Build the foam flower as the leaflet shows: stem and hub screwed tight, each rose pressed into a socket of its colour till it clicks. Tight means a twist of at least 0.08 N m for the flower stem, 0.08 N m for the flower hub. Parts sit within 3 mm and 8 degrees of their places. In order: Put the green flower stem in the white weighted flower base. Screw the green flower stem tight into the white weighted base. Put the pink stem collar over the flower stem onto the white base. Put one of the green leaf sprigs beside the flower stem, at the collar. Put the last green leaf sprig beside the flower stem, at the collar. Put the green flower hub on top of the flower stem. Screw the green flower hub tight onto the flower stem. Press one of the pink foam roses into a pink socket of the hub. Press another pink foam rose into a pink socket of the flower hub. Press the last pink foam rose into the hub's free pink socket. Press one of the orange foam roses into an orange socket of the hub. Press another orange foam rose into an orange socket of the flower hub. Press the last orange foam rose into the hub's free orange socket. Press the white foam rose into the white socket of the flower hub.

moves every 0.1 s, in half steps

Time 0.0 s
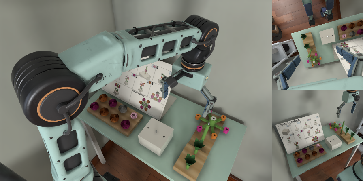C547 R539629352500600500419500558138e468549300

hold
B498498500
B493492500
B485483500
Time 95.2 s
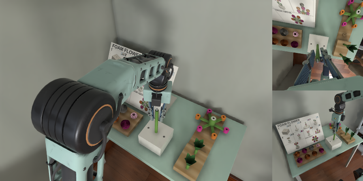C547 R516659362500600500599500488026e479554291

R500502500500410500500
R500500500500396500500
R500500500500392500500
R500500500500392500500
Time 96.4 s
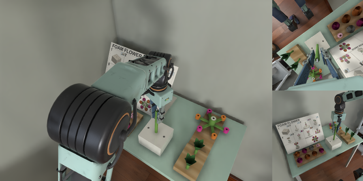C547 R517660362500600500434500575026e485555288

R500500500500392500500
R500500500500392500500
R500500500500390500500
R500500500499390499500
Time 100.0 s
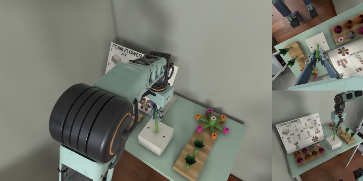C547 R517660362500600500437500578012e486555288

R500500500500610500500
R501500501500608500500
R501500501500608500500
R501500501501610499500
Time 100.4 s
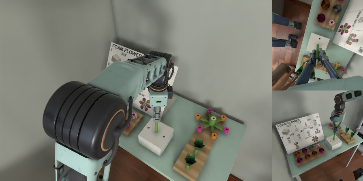C547 R516660362499600500513500599012e484555289

R500500500501610499500
R500498500500610500500
R501498501500608500500
R500498500500610500500
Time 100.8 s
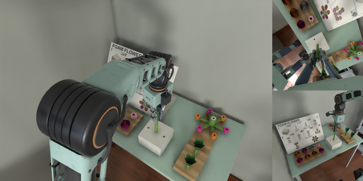C547 R516660362500600500576500565012e481554290

R500498500500608500500
R500498500500606500500
R500498500500594500500e499500501
R500498500500578500514
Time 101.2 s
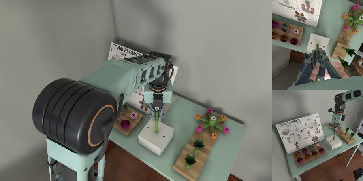C547 R516660362500600500599500487013e480554291

R500498500500548500513
hold
R500502500500504500500
hold
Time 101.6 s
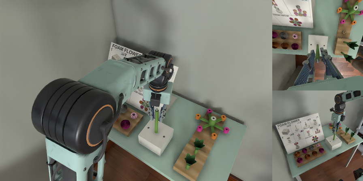C547 R516659362500600500596500472026e479554291

hold
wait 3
R500500500500468500500
R500502500500434500500
R500502500500410500500
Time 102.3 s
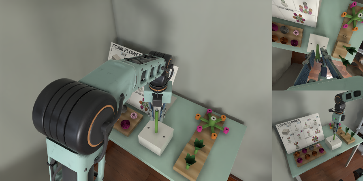C547 R516660362500600501600500495025e480554290

R500500500499396499500
R500500500499392499500
R500500500500392500500
R500500500500392500500
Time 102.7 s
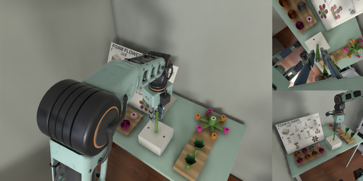C547 R516660362500600500573500569026e482554290

R501500499500392500500
R500500500499390501500
R500500500499390501500
R500500500500390500500
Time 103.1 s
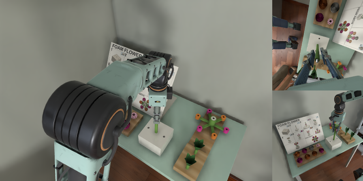C547 R517660362500600500499500600026e484555289

R500500500500392500500
R500498500500390500500e516502490
R500500500500392500500
R501500499500392500500
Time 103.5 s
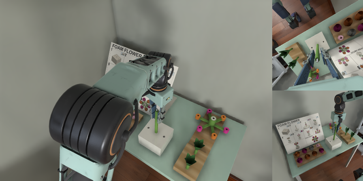C547 R517660362500600500427500568026e486555287

R499500501500390500500
R500500500500392500500
R500500500500390500500
R500500500500392500500
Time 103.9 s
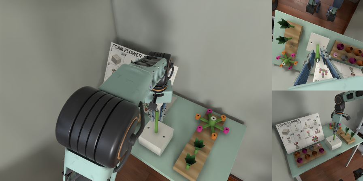C547 R517660362500600500400500492026e489555286

R500500500500392500500
R500500500500392500500
R500500500500392500500
R500500500500390500500e524506491
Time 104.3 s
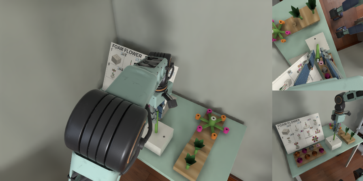C547 R517660363500600500438500422026e492556285

R500500500500394500500
R501500501500406500500
R500500500500422500474
R500500500500454500500
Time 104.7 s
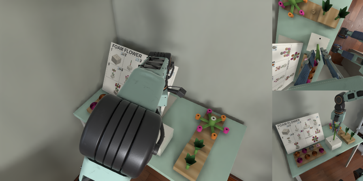C547 R516660363500600500504500400025e496557283

hold
hold
hold
hold
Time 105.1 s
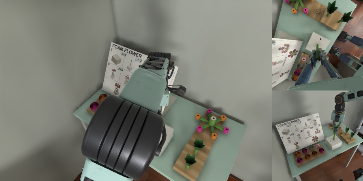C547 R517660363500600500511500401013e497557283

R500500500500506500500
R500500500500530500500
R499500501500558500500
R499500501500582500500
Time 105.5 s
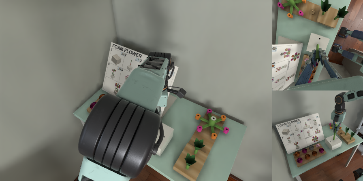C547 R517660363500600500489500401012e495557284

R499500501500596500500
R500500500500600500500
R500500500500602500500
R499500501500600500500
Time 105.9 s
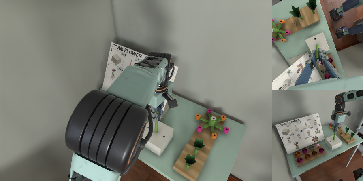C547 R517660362500600500431500427012e491556285

R499500501500600500500
R499500501500600500500
R499500501500602500500
R501500501500602500500
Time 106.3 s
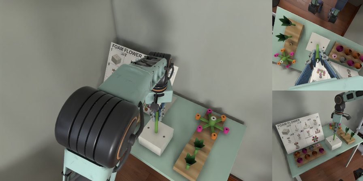C547 R517660362500600500400500504012e488555286

R501500501500602500500
R501500501500600500500
R501500501500600500500
R501500501500602500500
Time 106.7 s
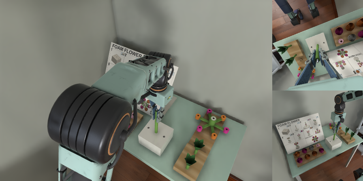C547 R517660362500600500431500572012e485555288

R501500501500602500500
R501500501500602500500
R501500501500600500500
R501500501500602500500e497500500
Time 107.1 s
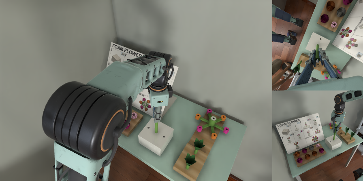C547 R516660362500600500500500600012e483555289

R501500501500602500500
R503500500500602500500
R501498501500600500500
R501498501500590500500
